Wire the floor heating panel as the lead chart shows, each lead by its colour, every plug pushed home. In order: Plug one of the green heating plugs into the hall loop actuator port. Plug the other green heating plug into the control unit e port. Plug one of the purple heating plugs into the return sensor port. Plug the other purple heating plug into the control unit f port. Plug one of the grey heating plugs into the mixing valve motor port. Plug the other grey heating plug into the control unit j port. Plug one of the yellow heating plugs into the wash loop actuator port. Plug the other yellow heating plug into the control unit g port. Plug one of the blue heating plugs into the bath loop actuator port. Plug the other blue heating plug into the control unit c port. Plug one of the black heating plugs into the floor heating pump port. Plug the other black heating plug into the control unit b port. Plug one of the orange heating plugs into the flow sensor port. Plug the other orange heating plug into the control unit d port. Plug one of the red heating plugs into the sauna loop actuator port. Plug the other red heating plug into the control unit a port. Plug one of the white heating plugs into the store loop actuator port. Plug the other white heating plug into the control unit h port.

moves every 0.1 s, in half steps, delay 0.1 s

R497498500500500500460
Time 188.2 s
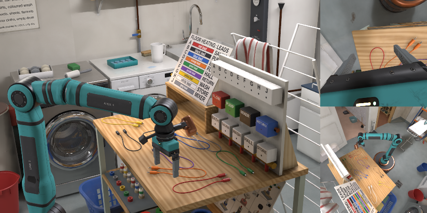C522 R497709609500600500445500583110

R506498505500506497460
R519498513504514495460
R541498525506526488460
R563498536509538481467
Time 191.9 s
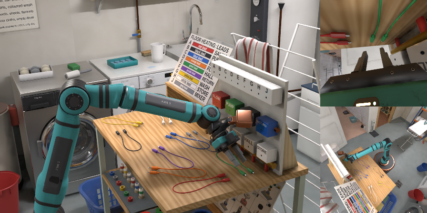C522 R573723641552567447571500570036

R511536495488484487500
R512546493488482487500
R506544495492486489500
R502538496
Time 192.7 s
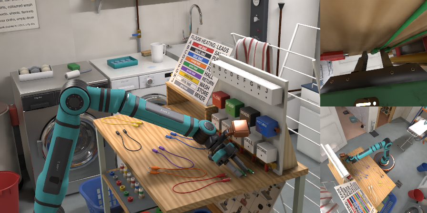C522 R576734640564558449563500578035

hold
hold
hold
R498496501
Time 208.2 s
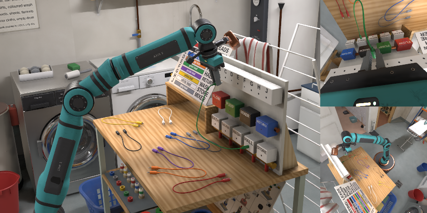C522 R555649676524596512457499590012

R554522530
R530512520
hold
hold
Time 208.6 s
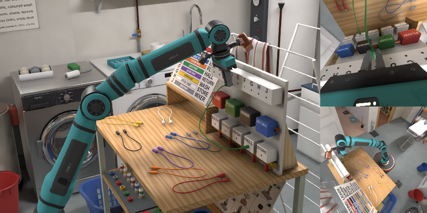C522 R565652680523597510459500591012

hold
R498498501
hold
hold
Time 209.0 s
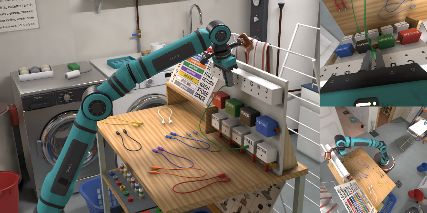C522 R566653681523597510459500591012

hold
hold
R500498500
R505498504
R512498506
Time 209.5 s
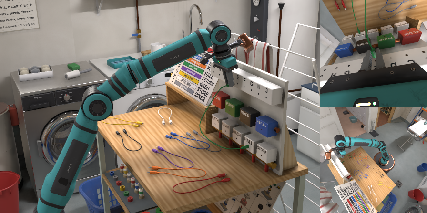C522 R567653681523597510459500591012

R514498509
R516498508
R516496508
R516496508
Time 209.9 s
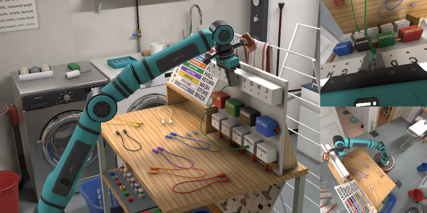C522 R570653682523597510459500591012

R519498509
R516498508
hold
hold
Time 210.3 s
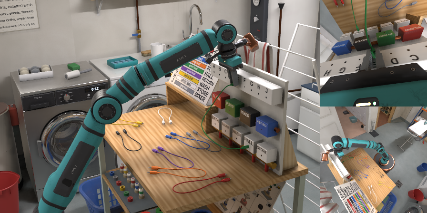C522 R572653683521597510459500591012

hold
R503498500
R500498500502500496516
R499498498
hold
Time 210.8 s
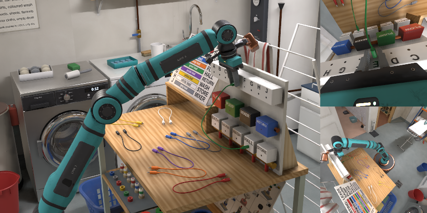C522 R572653683522597510459499591029

hold
R490490500
R482480496
R467464489
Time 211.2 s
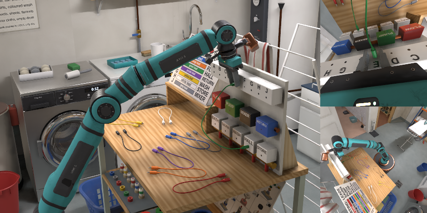C522 R572653683523597511459499591028

R441446484499496498500
R421440483500488497500
R406472494504474492500
R403512509507460490500
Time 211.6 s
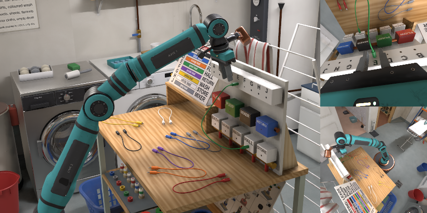C522 R562645680524596512455500589028

R402552522509448489500
R404572528509444489500
R404580528512442489500
R401580528512442489500
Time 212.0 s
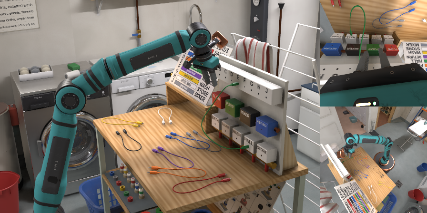C522 R548652683525594522434500575028

R402580525513442491500
R406584524512442493500
R409588522512442496500
R411588521512440496500
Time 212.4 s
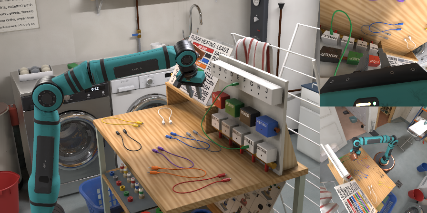C522 R530669689519590538410501543028

R410586519512440499500
R410584516512440499500
R415586515510442500500
R417590516508442501500
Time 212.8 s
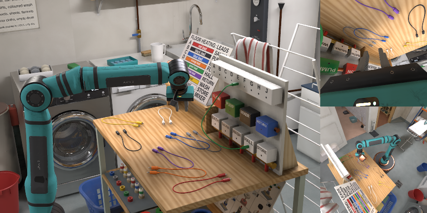C522 R515684692505587549400501509028

R419594517508442504500
R417596519508440504500
R417596516508440504500
R417594516505442504500
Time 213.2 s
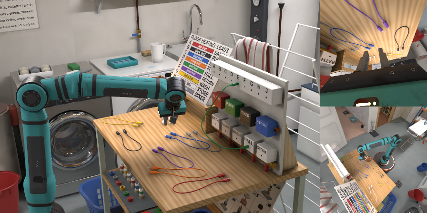C522 R501701695487584552403501474028

R426592514504444505500
R436588514504448505500
R450572509504458505500
R462552506501468504500
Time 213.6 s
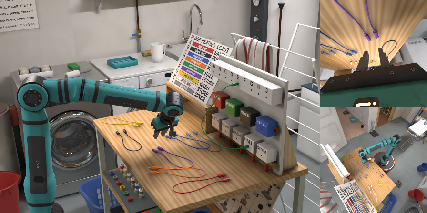C522 R490716697471583548415501447028

R477526502
R488510501498492501500
hold
R497498500
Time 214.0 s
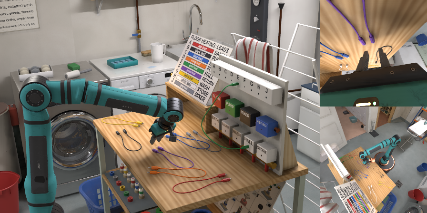C522 R485723698463582544423500436028

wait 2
R499504498508500507491
R499510496517500513500
R500520493524502519500
R500524493529502523500
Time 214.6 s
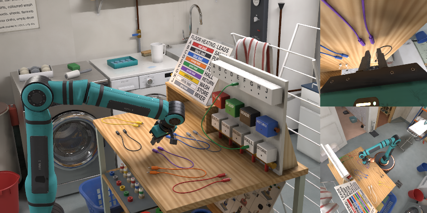C522 R485724698459578548423500436019

R498532494531502525500
R499538496528502524500
R498540497520502517500
R496538498
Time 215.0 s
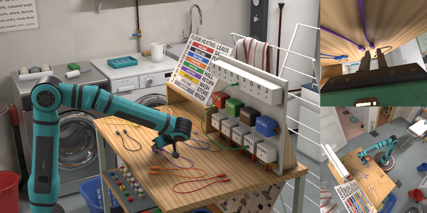C522 R485730697450562561423500437019

R496524498505500504500
hold
R497502500
R497502500499500498481
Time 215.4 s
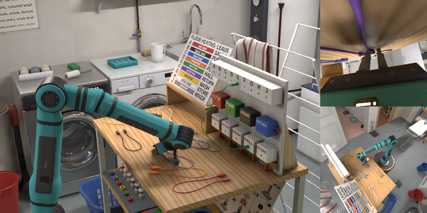C522 R485734697448557564422500437019

hold
R498502501499500498500
hold
R498494501
R498480501
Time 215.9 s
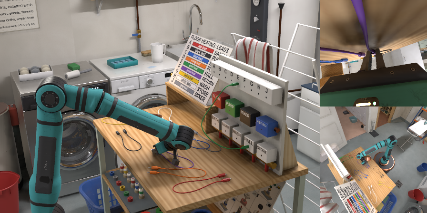C522 R485734696448557563423500437013

R497456502
R494430502
R494424505
R494434505
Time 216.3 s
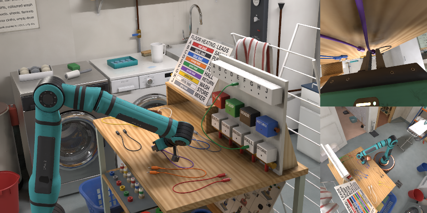C522 R485728696449558563422500437013

R495454504
hold
hold
hold
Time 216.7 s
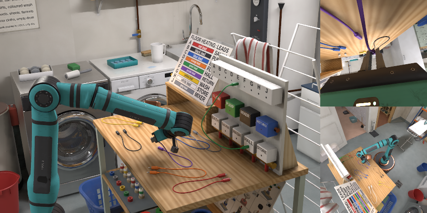C522 R485720697449558563422500437013

hold
R504478495500506500500
R511456487500514500500
R523424473501526502500
R530400463503534500500
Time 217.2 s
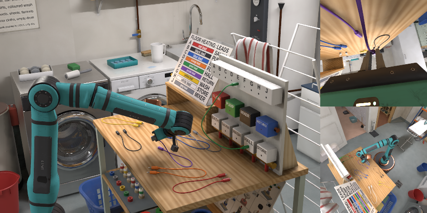C522 R486716696450558565421500439013

R535384460503540500500
R539376462503544500500
R544374465503544500500
R548370465504544499500
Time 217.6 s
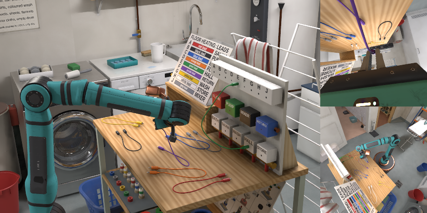C522 R491701690463557573411500455013

R554372463504542499500
R560374456506540501500
R567380453506536501500
R572386452507532500500
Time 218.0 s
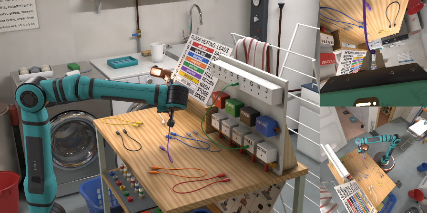C522 R501676683485555582402500482013

R575392457506530498500
R576396464506528498500
R568390470506528498500
R557384476509530499500
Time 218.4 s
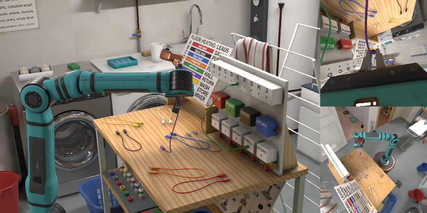C522 R514658675500552585400499500013

R543378481510532497500
R531374485510534497500
R522372489509536496500
R515372494511536495500
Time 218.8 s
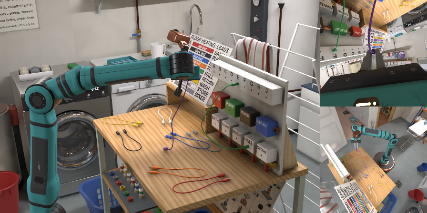C522 R523638671516548586402499518013

R509372496511536495500
R506370498511536495500
R502370499510536493500
R498376501508536494500
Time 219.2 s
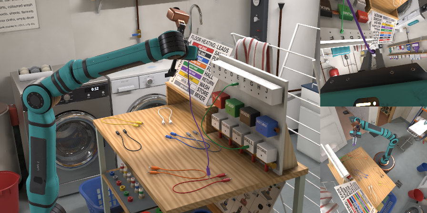C522 R525619669532544584407499536013

R496398501508530494500
R496424501506522495500
R497458500
R498480501
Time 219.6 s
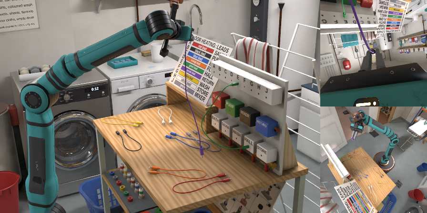C522 R525598669550538577416500555013

hold
hold
hold
hold
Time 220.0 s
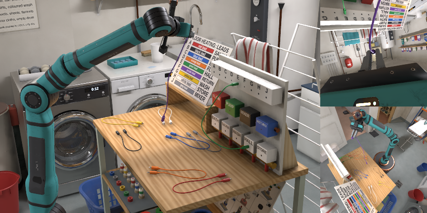C522 R526596669552537577417500556013

hold
hold
hold
hold
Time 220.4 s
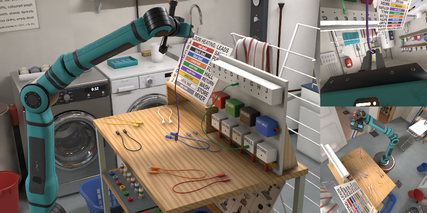C522 R526596669552537577417500556013

hold
hold
hold
hold
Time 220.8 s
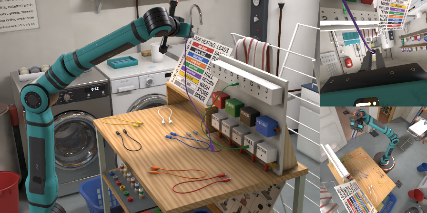C522 R526596669552538577417500556013

hold
hold
hold
hold
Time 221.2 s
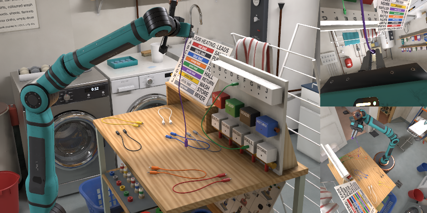C522 R526596669552538577417500556013

hold
hold
hold
hold
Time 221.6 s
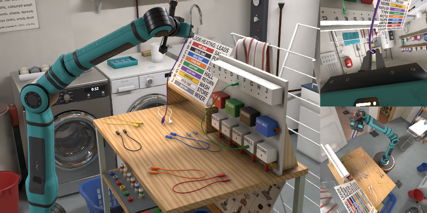C522 R526596669552538577417500556013

hold
hold
hold
hold
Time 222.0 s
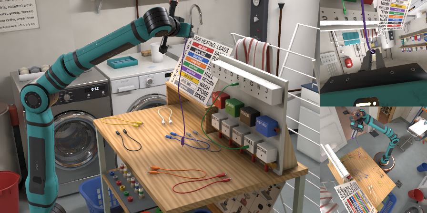C522 R526596669552538577417500556013

hold
hold
hold
hold
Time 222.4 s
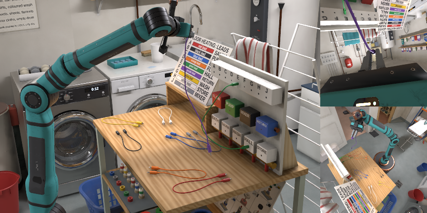C522 R526596669552538577417500556013

hold
hold
hold
hold
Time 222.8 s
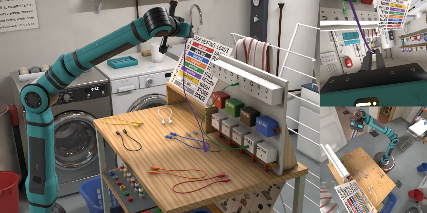C522 R526596669552538577417500556013

hold
hold
hold
hold
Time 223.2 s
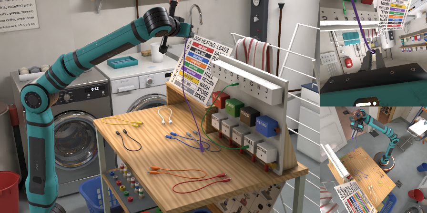C522 R526596669552538577417500556013

hold
hold
hold
hold
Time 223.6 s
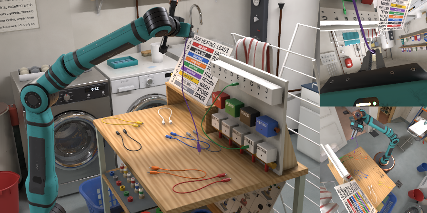C522 R526596669552538577417500556013

hold
hold
hold
hold
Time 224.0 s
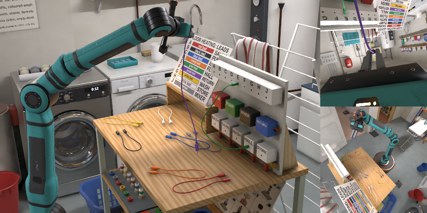C522 R526596669552538577417500556013

hold
hold
hold
hold
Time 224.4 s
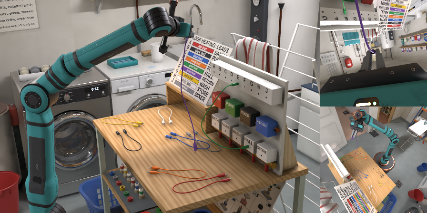C522 R526596669552538577417500556013

hold
hold
hold
hold
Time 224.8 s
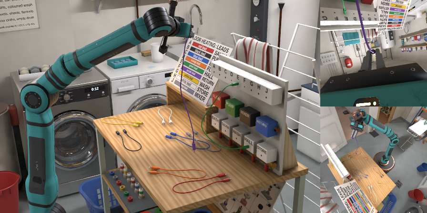C522 R526596669552538577417500556013

hold
hold
hold
hold
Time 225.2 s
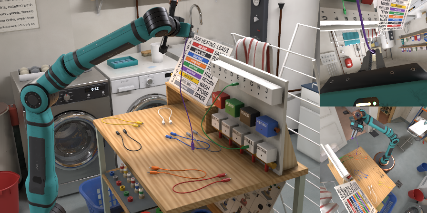C522 R526596669552538577417500556013

hold
hold
hold
hold
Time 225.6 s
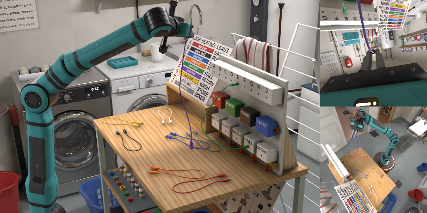C522 R526596669552538577417500556013

hold
hold
hold
hold
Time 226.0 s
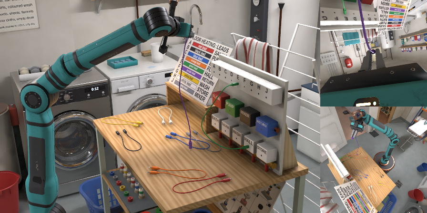C522 R526596669552538577417500556013

hold
hold
hold
hold
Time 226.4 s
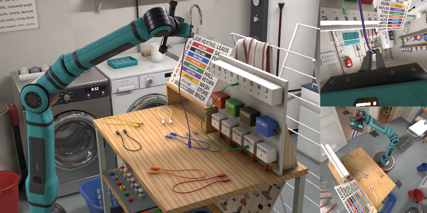C522 R526596669552538577417500556013

hold
hold
hold
hold
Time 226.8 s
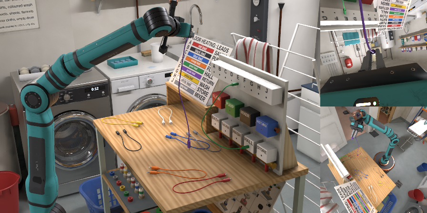C522 R526596669552538577417500556013

hold
hold
hold
hold
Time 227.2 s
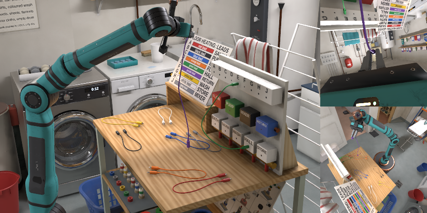C522 R526596669552538577417500556013

hold
hold
hold
hold
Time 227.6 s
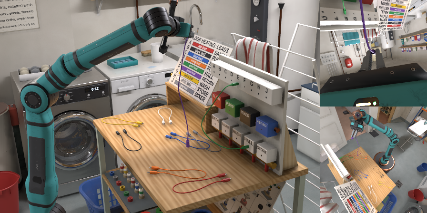C522 R526596669552538577417500556013

hold
hold
hold
hold
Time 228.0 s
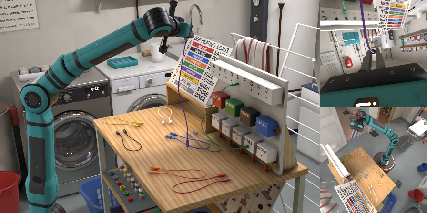C522 R526596669552538577417500556013

hold
hold
hold
hold
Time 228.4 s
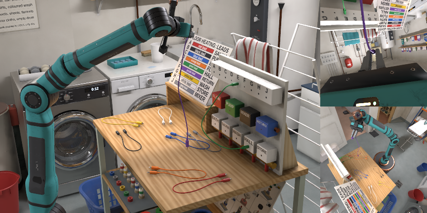C522 R526596669552538577417500556013

hold
R481508511498506501500
R466522525498514501500
R440540544497524502500
